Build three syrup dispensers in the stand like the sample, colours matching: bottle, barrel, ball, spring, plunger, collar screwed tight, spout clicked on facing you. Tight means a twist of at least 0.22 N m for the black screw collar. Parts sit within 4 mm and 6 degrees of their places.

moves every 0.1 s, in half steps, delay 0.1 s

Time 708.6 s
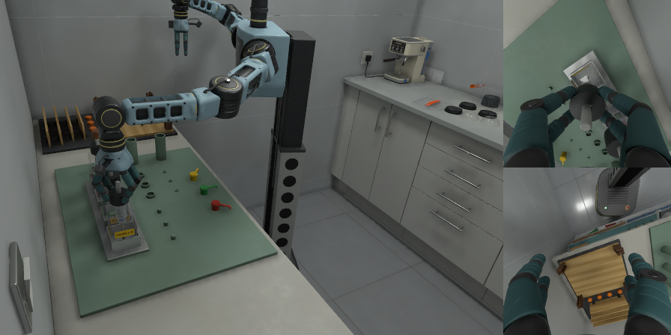C528 R426592697500600500514500401112t519434631i519566631m481566631r481434631e477561749 L422634461500600499405500530029t519523630i519477631m481478630r481523630e487579503

L503498503500648500500
L503498503500648500500
L503498503500650500500
L503498500499650498500
L503498500499650498500
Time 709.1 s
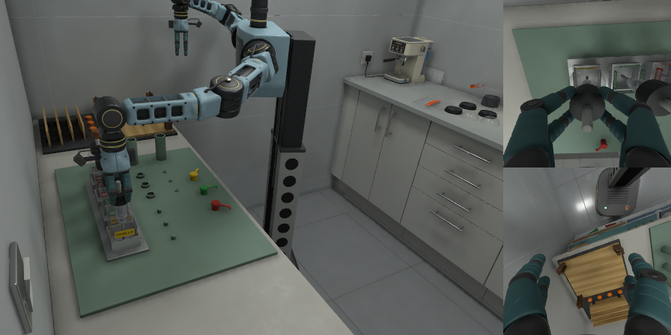C528 R426592697500600500514500401112t519434631i519566631m481566631r481434631e477561749 L422634461499600499477500597029t519523630i519477631m481478630r481523630e488579503

L503498500499650498500
L503498503502650499500
L503498503502642499500
L503498503500602500500
L503498503500558500500
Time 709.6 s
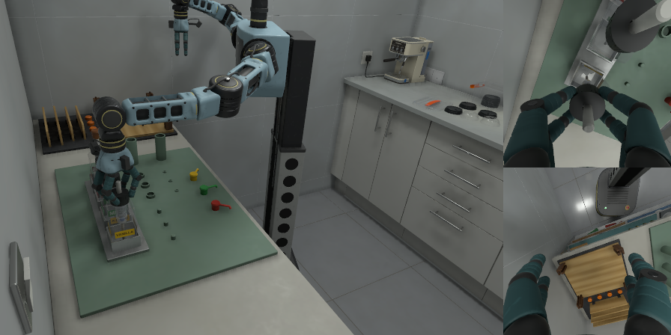C528 R426592697500600500514500401112t519434631i519566631m481566631r481434631e477561749 L422635461500600500568500573029t519523630i519477631m481478630r481523630e487578503

hold
hold
hold
hold
L503498500500454500500t500497500i500505499m500505499r500494499
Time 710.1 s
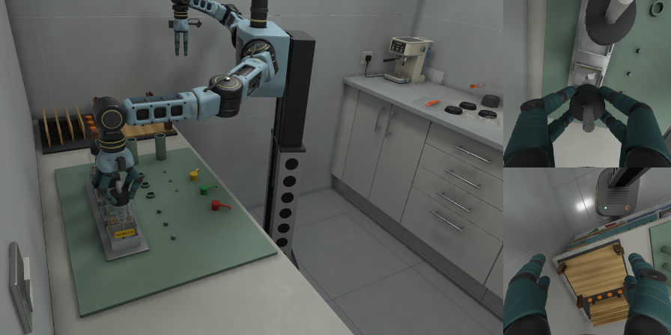C528 R426592697500600500514500401112t519434631i519566631m481566631r481434631e477561749 L422635461500600500575500566029t519523630i519477631m481478630r481523630e487578503

L503498500500408500500t500499500i500499500m500499500r500499500
L503498500500370500500t500502500i500498500m500498500r500502500
L503498503500356500500t500504500i500497500m500497500r500504500
L503498503500352500500
L501498502500352500500t500502500
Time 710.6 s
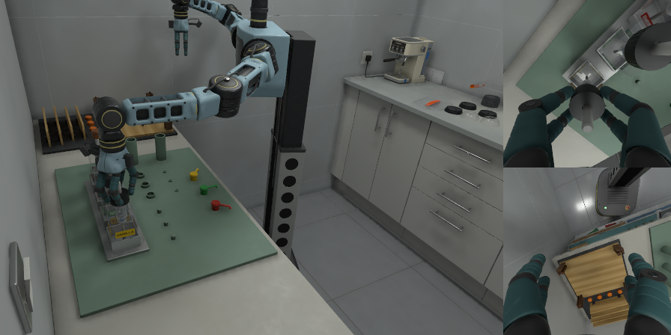C528 R426592697500600500514500401112t519434631i519566631m481566631r481434631e477561749 L422634461500600500506500600036t519526631i519474631m481474631r481527631e487579503

L503498500500352500500i500499500r500501500
L501498502500350500500
L503498503500350500500
L503498503500350500500i500499500m500499500
L503498503500352500500t500501500
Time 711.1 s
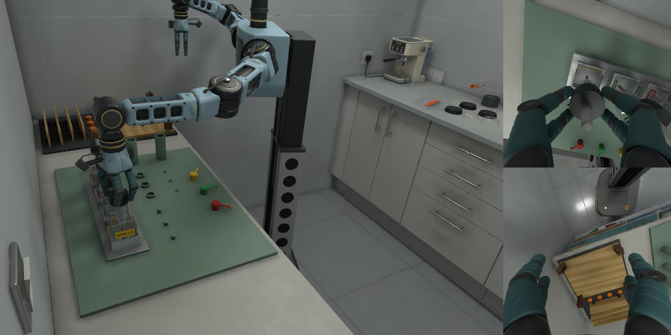C528 R426592697500600500514500401112t519434631i519566631m481566631r481434631e477561749 L422634461500600500417500556037t519527631i519473631m481474631r481527631e487579503

L503498503500352500500i500498500m500498500r500501500
L501498502500350500500
L501498502500350500500
L503500500500350500500t500501500
L504500502502350499500
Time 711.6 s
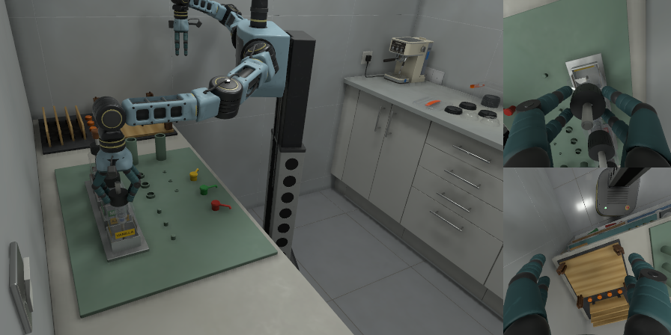C528 R426592697500600500514500401112t519434631i519566631m481566631r481434631e477561749 L422634461500600500410500457040t519528631i519472631m481472631r481528631e487580503

L503498503500350500500
L503498503500352500500
L503498503500352500500
L503498500501352502500
L501498502501350502500
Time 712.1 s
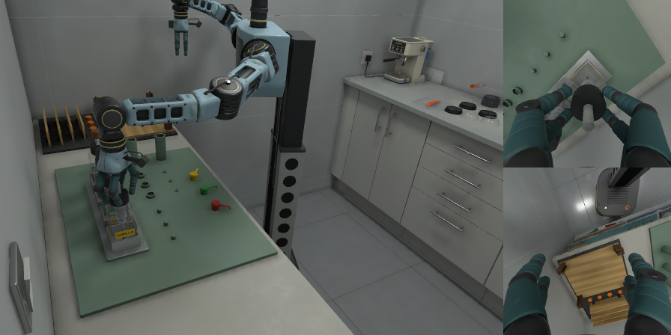C528 R426592697500600500514500401112t519434631i519566631m481566631r481434631e477561749 L423634461500600500492500400041t519529631i519472631m481472631r481528631e487580503

L501498502500350500500
L503500503502350499500
L503498503502350499500
L503498503500350500500
L503498500500350500500
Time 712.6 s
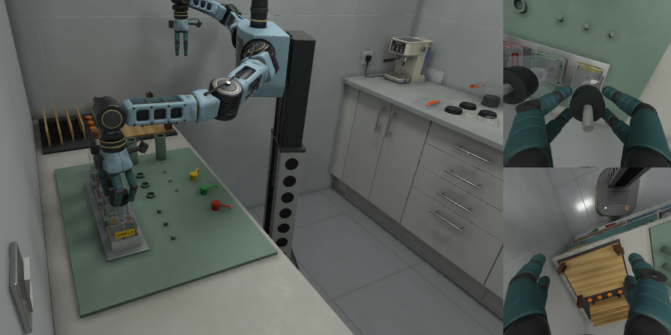C528 R426592697500600500514500401112t519434631i519566631m481566631r481434631e477561749 L422634461500600500582500443041t519529631i519472631m481472631r481528631e486581504

L503498500500352500500
L503498500500358500500
L503498503500398500500
L503498503500442500500
hold
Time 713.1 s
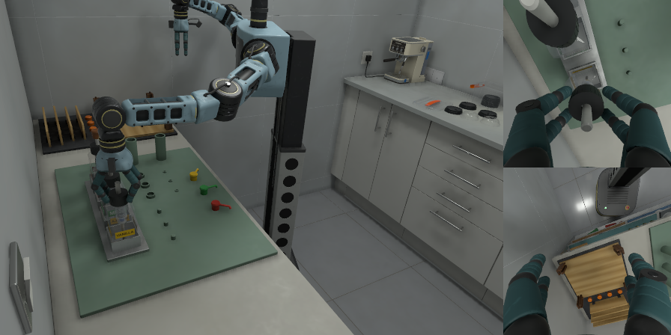C528 R426592697500600500514500401112t519434631i519566631m481566631r481434631e477561749 L422634461500600500597500523041t519529631i519472631m481472631r481528631e486581504

hold
hold
hold
L503500500500546500500t500489500i500512500m500511500r500489500
L503500500500592500500
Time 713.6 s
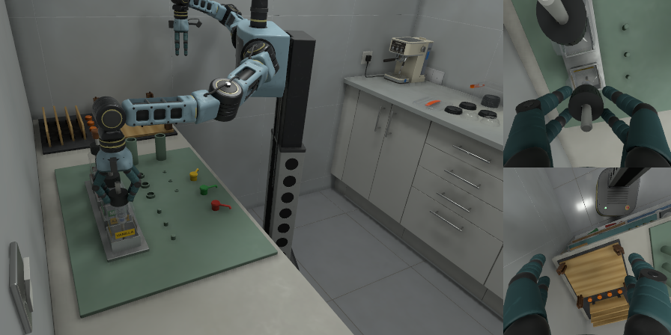C528 R426592697500600500514500401112t519434631i519566631m481566631r481434631e477561749 L423634461500600500598500521037t519527631i519473631m481473631r481527631e486581504

L501500502500630500500t500489500i500511500m500508500r500489500
L503500503500644500500t500501499i500503498m500502499r500498499
L503500503500648500500t499498498i500509496m500508497r500493497
L501500502500648500500t499495497i500514494m500514495r500489495
L503500500500648500500i500512496m500512496
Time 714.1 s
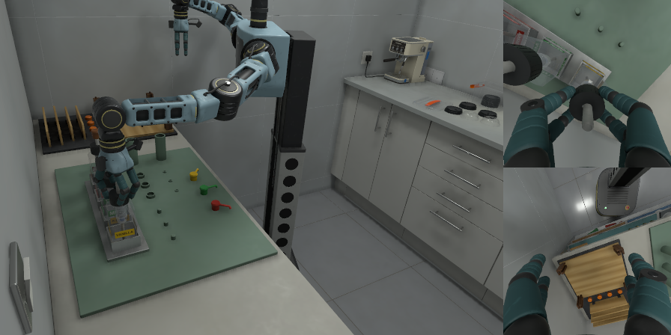C528 R426592697500600500514500401112t519434631i519566631m481566631r481434631e477561749 L422635461500600500574500433029t519523630i519477631m481477631r481523631e486581504

L504498502500650500500
L503498503500650500500i500510497m500510497
L503498503500650500500
L501498502500650500500
L501498502500650500500
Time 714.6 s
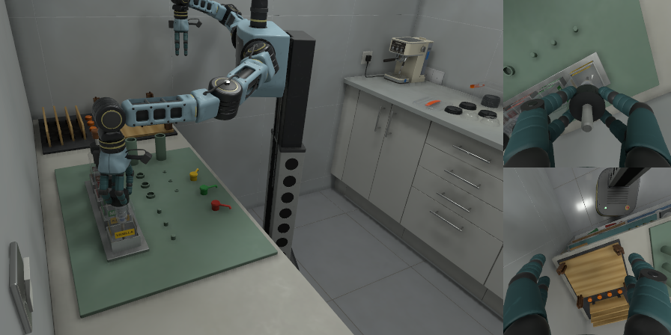C528 R426592697500600500514500401112t519434631i519566631m481566631r481434631e477561749 L422635461500600500479500402029t518523630i519478630m481477630r481523630e486580504

L503498503500650500500
L503498503500650500500
L503498503500650500500
L503498503500650500500
L503498503500648500500
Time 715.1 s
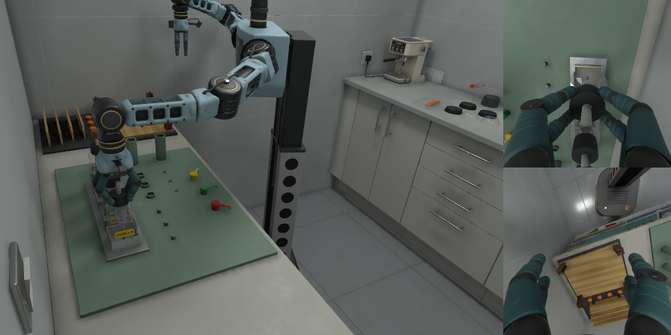C528 R426592697500600500514500401112t519434631i519566631m481566631r481434631e477561749 L422635461500600500405500469029t519523630i519478630m481477630r481523630e486580504

L503498503500648500500
L504498502500650500500
L504498502500650500500
L504498502500650500500
L503498503500650500500
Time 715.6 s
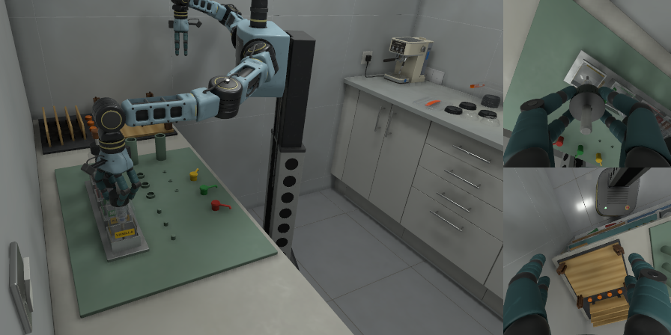C528 R426592697500600500514500401112t519434631i519566631m481566631r481434631e477561749 L422635461500600500425500566029t519523630i519478630m481477630r481523630e487579503

L503498503500650500500
L503498503500650500500
L504498502500648500500
L503498500500648500500
L503498500500650500500
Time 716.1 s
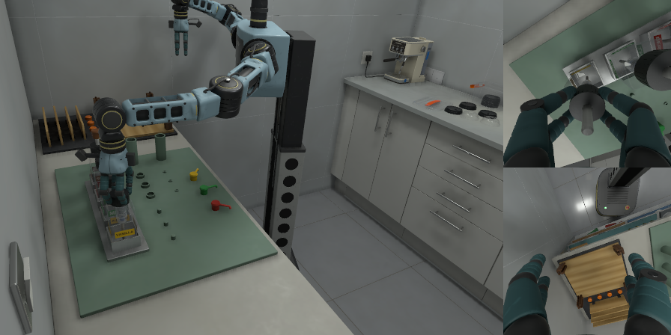C528 R426592697500600500514500401112t519434631i519566631m481566631r481434631e477561749 L422635461500600500519500598029t519523630i519478630m481477630r481523630e487579503

L503498503500642500500
L503498503500604500500
hold
L503498503500524500500
hold
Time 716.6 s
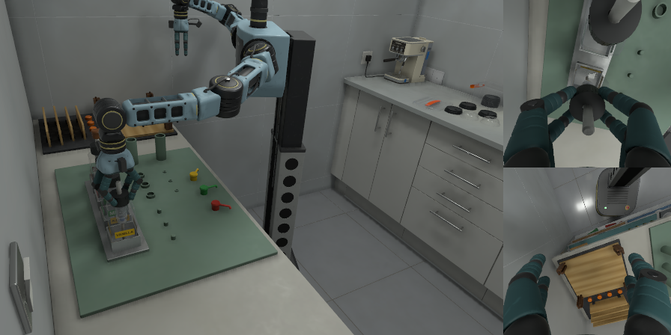C528 R426592697500600500514500401112t519434631i519566631m481566631r481434631e477561749 L422635461499600500575501566029t519523630i519478630m481477630r481523630e487579503

hold
hold
L503498500500454500500t500497500i500505499m500505499r500494499
L503498500500408500500t500501500i500501500m500501500r500501500
L503498500500370500500t500502500i500498500m500498500r500502500
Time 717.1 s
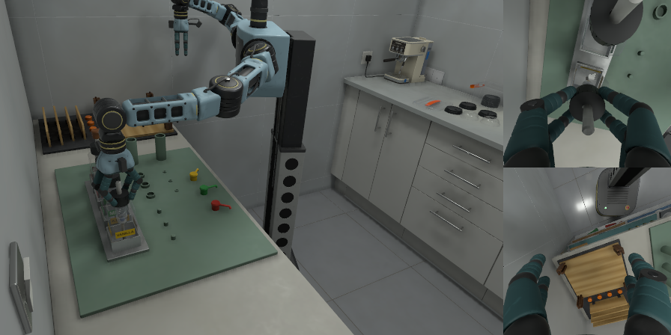C528 R426592697500600500514500401112t519434631i519566631m481566631r481434631e477561749 L422635461499600500562500579030t519523630i519477631m481476631r481524631e487579503

L503498503500356500500t500503500i500497500m500497500r500503500
L503498503500352500500
L503498503501350502500i500498500
L504498502501350502500
L503498500501350502500
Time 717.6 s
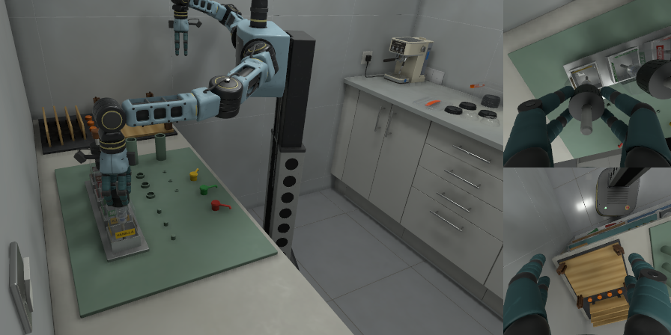C528 R426592697500600500514500401112t519434631i519566631m481566631r481434631e477561749 L422635461499600500465500594036t519526630i519474631m481473631r481526631e487579503

L503498500500352500500
L501498502500352500500
L503498503500350500500
L503498503501350502500
L503498503501350502500
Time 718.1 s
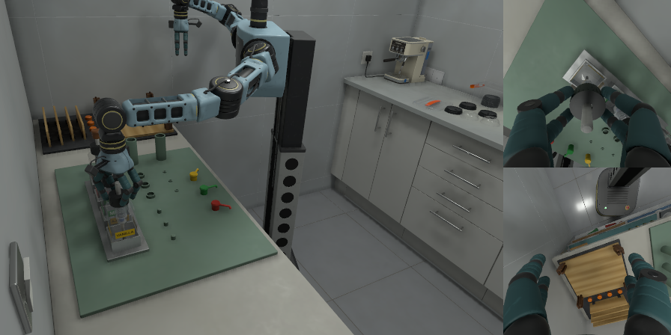C528 R426592697500600500514500401112t519434631i519566631m481566631r481434631e477561749 L422635461499600500402499517037t519527631i519474631m481474631r481527631e487579503

L501498502501350502500
L501498502500350500500
L501498502502350499500
L503498503502352499500
L503498503501352502500
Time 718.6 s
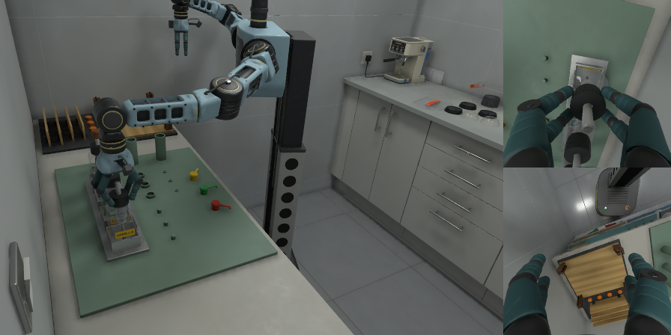C528 R426592697500600500514500401112t519434631i519566631m481566631r481434631e477561749 L422635461499600500435500424037t519527631i519474631m481474631r481527631e487580503

L503500503500352500500i500499500m500499500
L504498502500350500500
L503498500500350500500
L501498502501350502500
L503500503501350502500
